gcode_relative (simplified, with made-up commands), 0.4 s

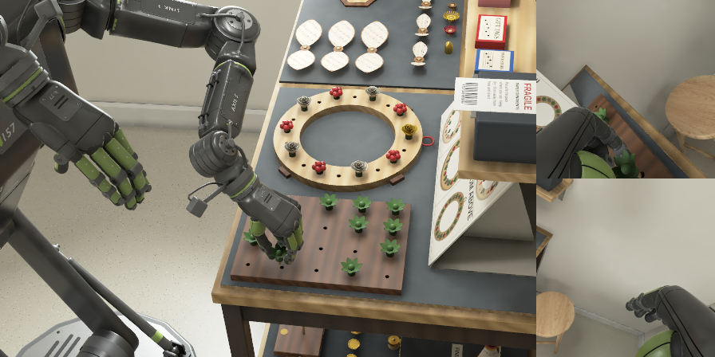R 447 -230 499, 0 0 -100, 100 0 0, 96, tips 15 -12 123, 21 106 124, 4 106 125, -13 107 122, -28 104 102. L 506 78 56, 5 -1 -100, -100 2 -5, 7, tips 15 -30 124, 16 -61 125, 6 -44 74, -10 -40 66, -22 -39 59. Base. Camera 1036 -837 1217, -37 63 -68, 90 43 -9

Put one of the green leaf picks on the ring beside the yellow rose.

T1 G91 G1 X0.1 Y-0.3 Z-0.1
T2 G91 G1 X14.7 Y52.2 Z37.7 A0.0 B0.0 C0.0 S0.0
T2 M100 (thumb) 0.0 -3.2 -1.1
T2 M100 (index) 0.5 2.7 -1.3
T2 M100 (middle) 0.0 -0.1 -2.7
T2 M100 (ring) 0.1 0.0 -2.7
T2 M100 (little) 0.5 -1.0 -2.6
